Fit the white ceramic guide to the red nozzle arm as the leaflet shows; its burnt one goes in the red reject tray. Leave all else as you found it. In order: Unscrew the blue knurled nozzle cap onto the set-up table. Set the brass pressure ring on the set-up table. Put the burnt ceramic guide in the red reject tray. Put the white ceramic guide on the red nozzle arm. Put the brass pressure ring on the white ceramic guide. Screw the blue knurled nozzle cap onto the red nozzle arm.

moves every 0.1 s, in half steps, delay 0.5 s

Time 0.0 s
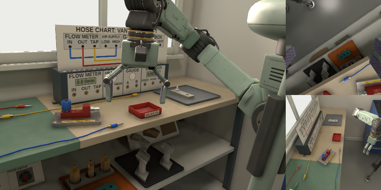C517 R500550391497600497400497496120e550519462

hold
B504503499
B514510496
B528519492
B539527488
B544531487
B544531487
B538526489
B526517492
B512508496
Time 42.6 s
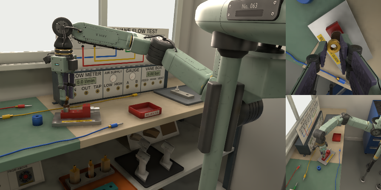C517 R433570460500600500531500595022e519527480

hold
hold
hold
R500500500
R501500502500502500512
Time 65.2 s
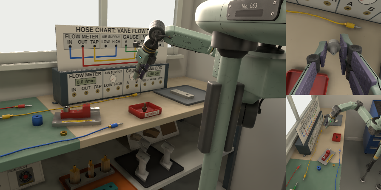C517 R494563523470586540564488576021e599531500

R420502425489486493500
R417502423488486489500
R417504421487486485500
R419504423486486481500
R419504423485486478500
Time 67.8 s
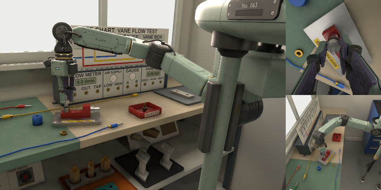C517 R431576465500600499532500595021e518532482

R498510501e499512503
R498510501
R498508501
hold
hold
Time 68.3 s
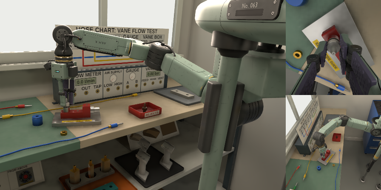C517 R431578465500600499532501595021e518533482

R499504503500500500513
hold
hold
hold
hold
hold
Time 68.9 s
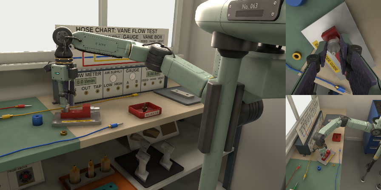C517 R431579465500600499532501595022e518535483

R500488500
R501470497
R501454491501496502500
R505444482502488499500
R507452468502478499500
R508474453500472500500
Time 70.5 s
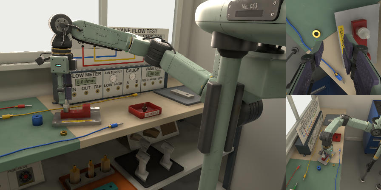C517 R436569445500600501490499599034e516530479

R501530497
hold
hold
hold
hold
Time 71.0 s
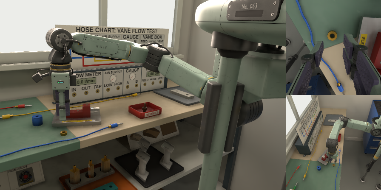C517 R437582437500600501471499596034e515536480

R498512501
R498526501
R500534500
R500532500
R500530500
R500526500
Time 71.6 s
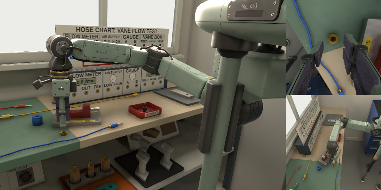C517 R437585437500600500471499596034e515537481

R500514500
hold
hold
R500500500500500500483
hold
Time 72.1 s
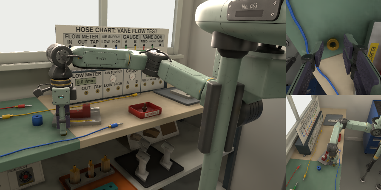C517 R437593437500600501471499596034e515541482

hold
hold
hold
hold
hold
hold
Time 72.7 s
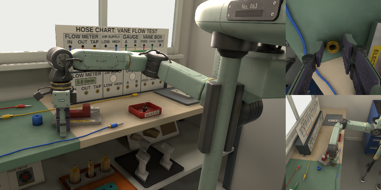C517 R437594437500600501471499596026e515541482

R500480500
R500458500
R501436502500498500500
R498424507499496498500
R495422523499486498500
R493432538500476500500
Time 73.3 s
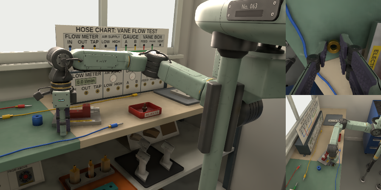C517 R437593437500600500471499596021e515541482

R490446549500470500500
R490466554500466500500
R488478556500464500500
R488484556500466500500
R490486554502466499500
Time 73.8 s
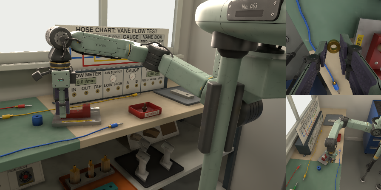C517 R436575441500600500462500592021e516532480

R490488554502466499500
R490492549501470502500
R490502543501474502500
R494514527500482500500
R498524513502490499500
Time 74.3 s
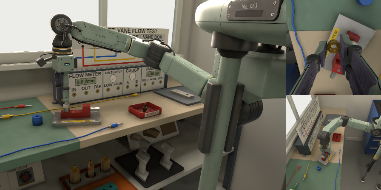C517 R434568456501600499435501576021e517531480

R499518504
hold
R500500500
hold
hold
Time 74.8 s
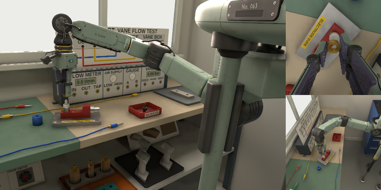C517 R432570465500600500421500562021e517533481

R499502498
R499504498
R499508498
R502510499
R502512499
R500512500
R500512500
R500510500
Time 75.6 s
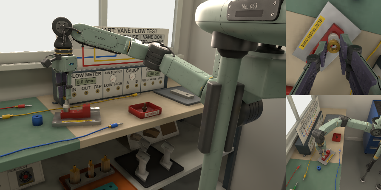C517 R431571464500600500421500561021e517534481

R500510500
R500512500
R500512500
R501510502
R500506500
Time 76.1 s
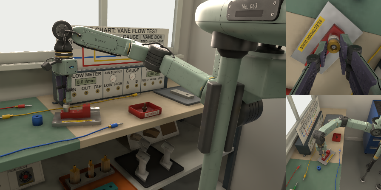C517 R432574464500600500421500561021e517535482

hold
hold
R500500500
hold
hold
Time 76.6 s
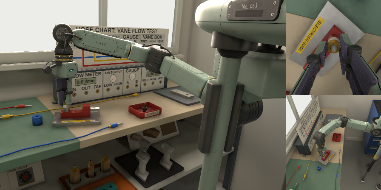C517 R432576464500600500421500561021e518536483

hold
R500500500500500500512
hold
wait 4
R500494500
R498476501
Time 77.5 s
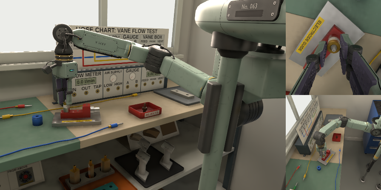C517 R432576464500600500421500562029e518536483

R491462497500494500517
R476460491498482501500
R462468485500472500500
R452486481500468500500
R449498478500464500500
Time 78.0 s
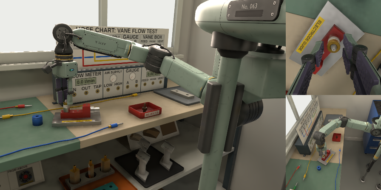C517 R432575464500600500421500561033e517535482

R447506479500462500500
R450508480501464502500
R450512480501464502500
R452522481503466501500
R457542482503470501500
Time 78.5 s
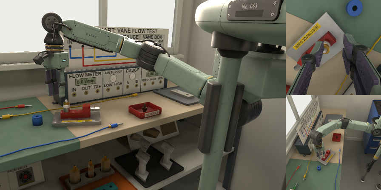C517 R422568461501600499409501541037e507533471

R467554487501478502500
R482550495501488502500
R494534500
R498516501
R500506500500500500500
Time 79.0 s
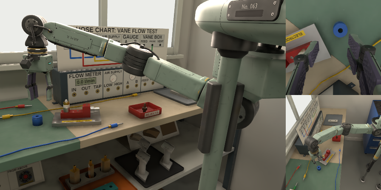C517 R409573455501600500401501511050e496535454

hold
hold
R500516500
R500532500
R500540500
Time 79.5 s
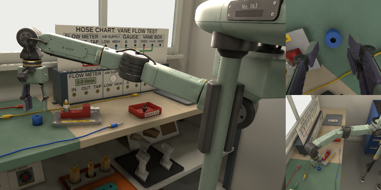C517 R407581455500600500400500505050e495539454

R499540498
R501538497
R500532500
R500518500
R500508500
hold
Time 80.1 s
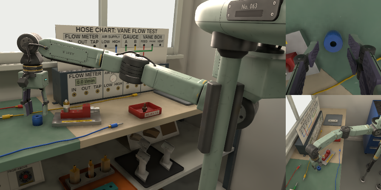C517 R407587454500600500400500505050e496543457

R500500500500500500480
hold
hold
hold
hold
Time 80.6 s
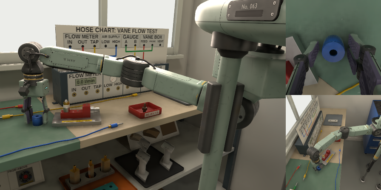C517 R407593454500600500400500505051e496545459

hold
hold
hold
R500480500
R500458500
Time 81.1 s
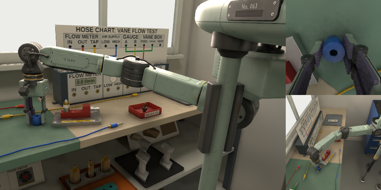C517 R407593454500600500400500505034e496545459

R504436499500498500500
R509426501500494500500
R522424510500484500500
R534430516500476500500
R544450520500470500500
R548464521499466498500
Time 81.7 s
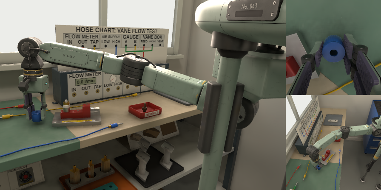C517 R407586454500600500400500505034e496542457

R549476522499466498500
R548482521499466498500
R548484521499466498500
R548484521499466498500
R543490518498470501500
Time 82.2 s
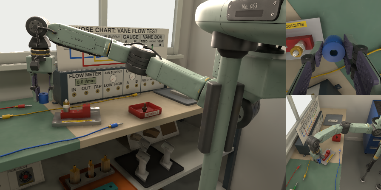C517 R416570458500600500402500482034e503534465

R536500514498474501500
R522516510499484498500
R510524505499492498500
R503518501
hold
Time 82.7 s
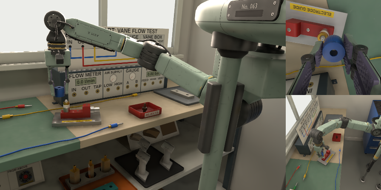C517 R429566463499600500411500454034e514532478

hold
R500500500
R500502500
R502506499
R500508500
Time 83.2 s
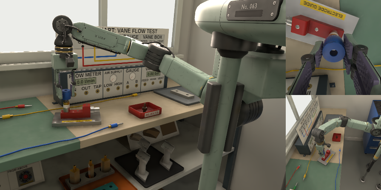C517 R432569465500600500415500447034e517534481

R500510500
R500510500
R500512500
R500512500
R500512500
R500510500
R500510500
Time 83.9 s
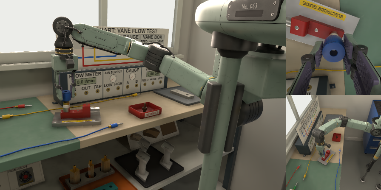C517 R432571465500600500415500447034e517535482

R500510500
R500512500
R500512500
R500512500
R500510500
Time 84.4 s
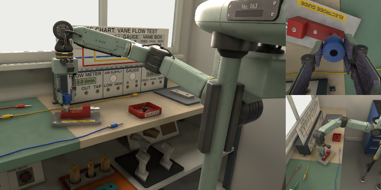C517 R432574465500600500415500447034e517537483

R500510500
R500510500
R500510500
R500506500
hold
